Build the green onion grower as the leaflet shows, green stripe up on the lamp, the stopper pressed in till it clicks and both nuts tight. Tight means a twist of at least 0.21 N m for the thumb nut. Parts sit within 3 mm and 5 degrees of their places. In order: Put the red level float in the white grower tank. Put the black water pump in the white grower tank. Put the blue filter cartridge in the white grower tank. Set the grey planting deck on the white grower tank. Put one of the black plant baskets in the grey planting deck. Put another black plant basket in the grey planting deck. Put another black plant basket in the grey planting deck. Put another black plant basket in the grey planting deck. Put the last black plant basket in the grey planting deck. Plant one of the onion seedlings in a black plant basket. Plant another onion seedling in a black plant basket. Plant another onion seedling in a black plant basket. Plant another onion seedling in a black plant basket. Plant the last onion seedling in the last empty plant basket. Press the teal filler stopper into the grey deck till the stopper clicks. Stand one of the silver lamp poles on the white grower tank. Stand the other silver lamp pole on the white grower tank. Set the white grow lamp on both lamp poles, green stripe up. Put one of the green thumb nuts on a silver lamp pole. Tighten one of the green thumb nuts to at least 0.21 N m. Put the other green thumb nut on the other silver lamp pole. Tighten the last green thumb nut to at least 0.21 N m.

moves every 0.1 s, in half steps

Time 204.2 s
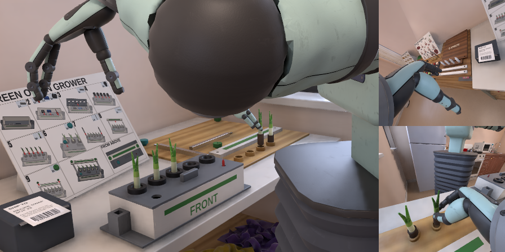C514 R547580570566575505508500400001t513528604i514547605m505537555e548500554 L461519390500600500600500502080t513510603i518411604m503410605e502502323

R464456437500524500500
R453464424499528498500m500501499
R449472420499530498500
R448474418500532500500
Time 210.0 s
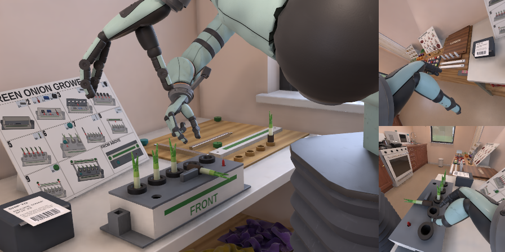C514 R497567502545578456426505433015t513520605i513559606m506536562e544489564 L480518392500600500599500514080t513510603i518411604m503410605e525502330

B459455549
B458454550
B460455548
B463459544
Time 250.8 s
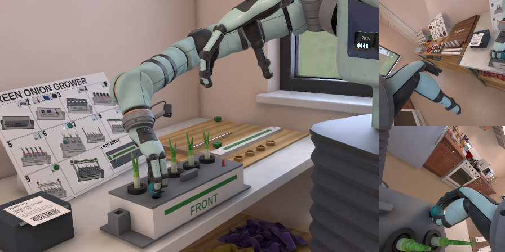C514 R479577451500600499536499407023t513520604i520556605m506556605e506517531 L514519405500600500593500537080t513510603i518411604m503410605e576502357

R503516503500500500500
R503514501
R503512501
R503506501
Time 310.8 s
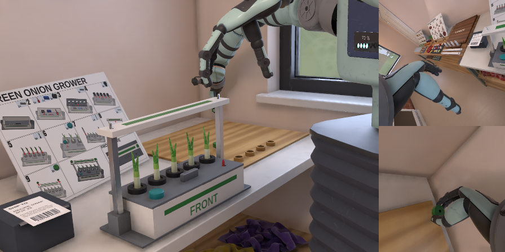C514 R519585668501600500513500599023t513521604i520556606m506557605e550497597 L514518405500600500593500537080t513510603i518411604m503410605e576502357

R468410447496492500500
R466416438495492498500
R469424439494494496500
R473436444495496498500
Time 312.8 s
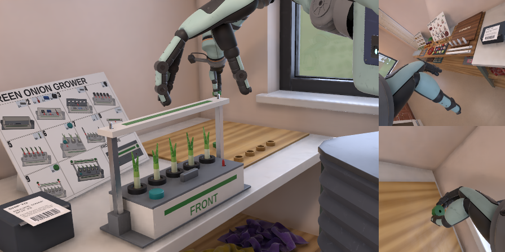C514 R519562618503600496517504599023t513520604i520556605m505556605e558472560 L500519374500600500596500527080t513510603i518411604m503410605e559502323

B530551480
B527547482
B523540484
B518531488
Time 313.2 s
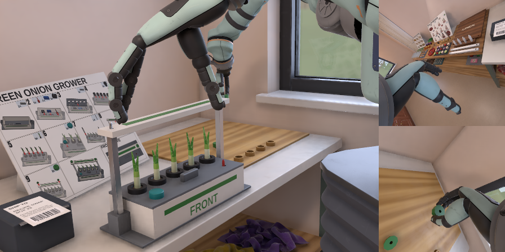C514 R523562600503600496522503597023t513520604i520556605m505556605e559472540 L491519356500600501597500522080t513510603i518411604m503410605e546502302

B512521492
B506511496
hold
hold
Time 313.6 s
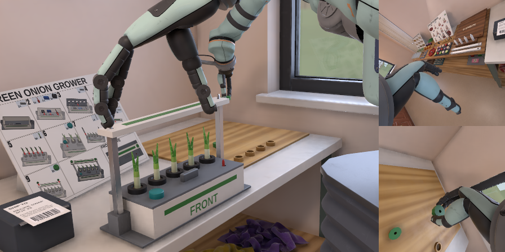C514 R524562597502600495523504597023t513520604i520556605m505556605e559472534 L489519354500600500598500521080t513510603i518411604m503410605e543502297

hold
Rt500509498m501497499
hold
hold
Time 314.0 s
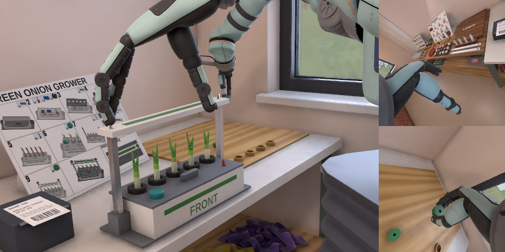C514 R524562597502600495523504597023t513520604i520556605m506557605e560472534 L489519354500600500598500521080t513510603i518411604m503410605e543502297

hold
hold
hold
B498503506
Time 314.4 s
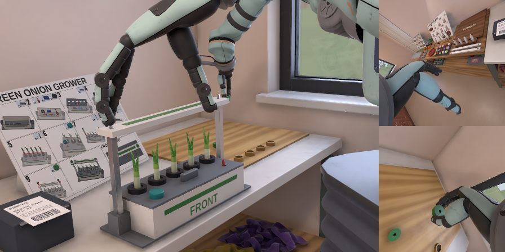C514 R524563597502600495523504597023t513520604i520556605m506557605e559472534 L489518354500600500598500521080t513510603i518411604m503410605e543502297

L503498497 B494509521
B489515538
B485520549
B485520548
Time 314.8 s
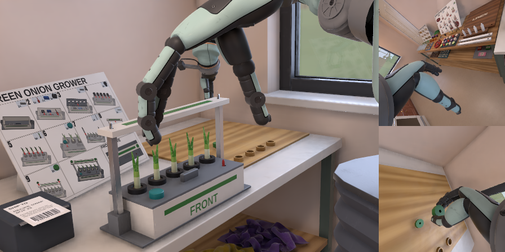C514 R508562581503600496511504599023t513520604i520556605m506557605e553471524 L503519336500600500594500533080t513510603i518411604m503410605e561502286

B489516538
B494509521
hold
hold
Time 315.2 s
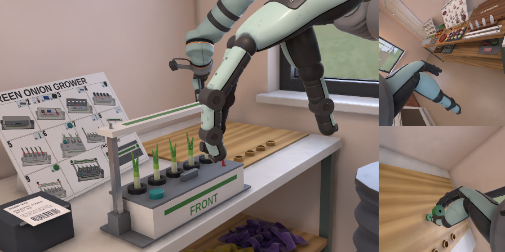C514 R503562573503600496506504600023t513520604i520556605m506557605e548472517 L511518328500600500592500538080t513510603i518411604m503410605e573502281

hold
hold
hold
hold
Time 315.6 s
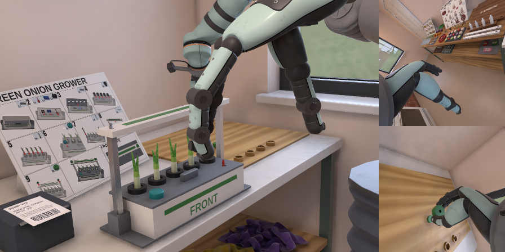C514 R502562574503600496506504600023t513520604i520556605m506557605e548471518 L510519328500600500592500538080t513510603i518411604m503410605e573502281

hold
hold
hold
hold
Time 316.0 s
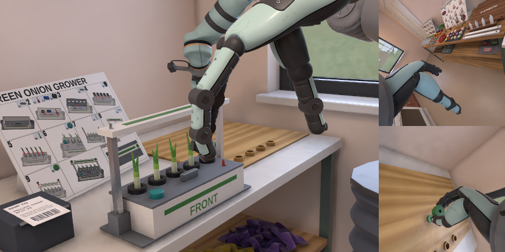C514 R502563574503600496506504600023t513520604i520556605m506557605e548472518 L510519329500600500593500538080t513510603i518411604m503410605e573502281

R503496497
R501498487
R490504472500496500500
R477512458500494500500
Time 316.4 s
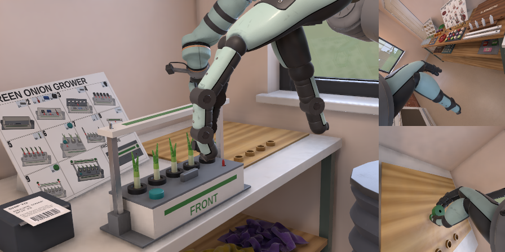C514 R500564570503600496504504600023t513520604i520556605m506557605e548472518 L510519328500600500593500538080t513510603i518411604m503410605e573502281

R463518442500492500500
R452518425501488502500
R440514409501484502500
R433506394500480500500
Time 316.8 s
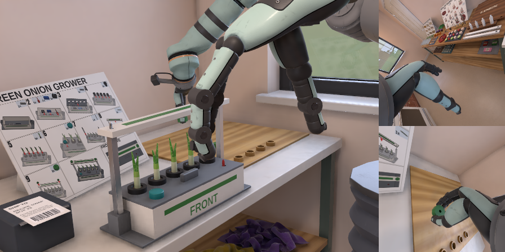C514 R487568552503600497493503600023t513520604i520556605m506557605e545475518 L510519329500600500593500538080t513510603i518411604m503410605e573502281

R428494381501478502500e475520493
R423480370501474502500e467516489
R415462358501468502500e459510481
R418444355501466502500t501510498i499495498e457506477
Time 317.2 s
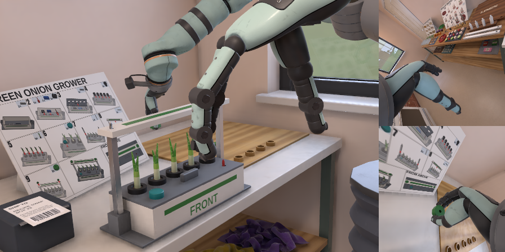C514 R469563523503600499472502596023t513521604i520556605m506557605e539478515 L510519329500600500593500538080t513510603i518411604m503410605e573502281

R422424353499466503500t501511497i499494498m499495499e457498473
R431406353499466503500t502512497e455488467
R441388356499466503500e454476461
R452374362500466500500e460466459
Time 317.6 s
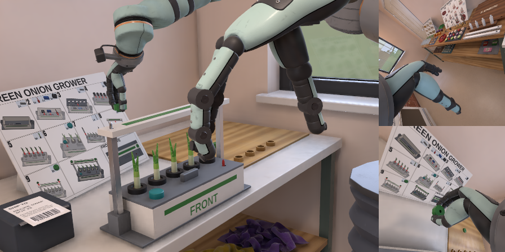C514 R454542491502600500448501586022t514521604i520555605m505557605e529475509 L510519328500600500592500538080t513510603i518411604m503410605e573502281

R467364370500468500500t500512497e466460458
R482356381499470503500e475454459
R495356395499474503500e481448458
R508360409500478500500e488446459
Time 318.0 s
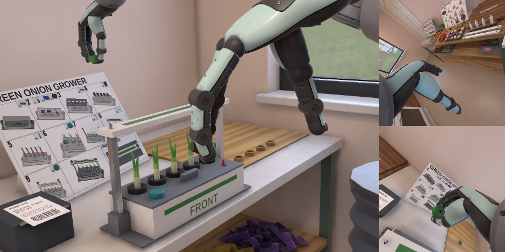C514 R450511466501600500431500572022t513521604i520555605m505557605e524465500 L510519328500600500592500538080t513510603i518411604m503410605e573502281

R520366421500482500500e494446461
R525380434501486502500e500452465
R527396448501488502500e504456470
R528414459500492500500
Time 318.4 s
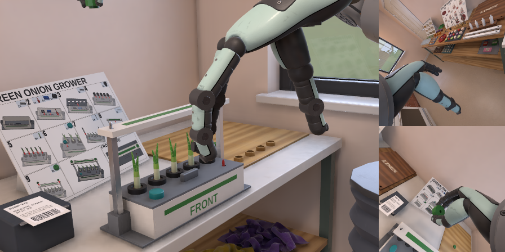C514 R455486453500600501424499565022t513521604i520555605m505557605e524454493 L510519328500600500593500538080t513510603i518411604m503410605e573502281

R524434470498496501500t500510498
R518458481500496500500t500509498i500495499
R512478493t500507499i500496499m501496499
hold
